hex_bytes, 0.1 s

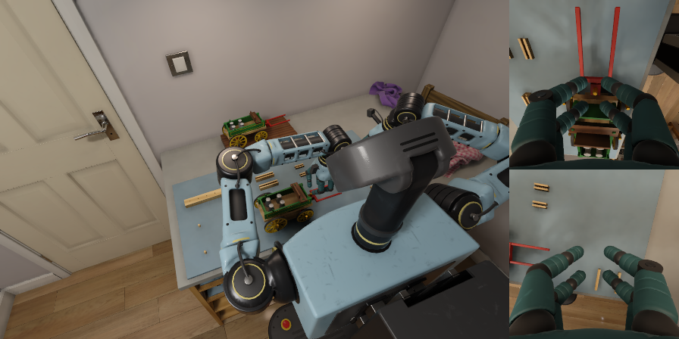R 349 644 655, -17 94 30, 87 0 49, 24, tips 19 -20 131, 19 20 131, -19 20 131, -19 -20 131. L 159 715 555, -15 99 2, 33 7 -94, 16, tips 19 16 131, 19 -16 131, -19 -15 131, -19 16 131. Base. Camera 1629, -6 74 67, 100 8 0

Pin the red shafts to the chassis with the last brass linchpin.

800800800800800800C898008008008008008008008008008008008007F27F8794800800800B4980089F8018007688018007568028008A07FA800800800
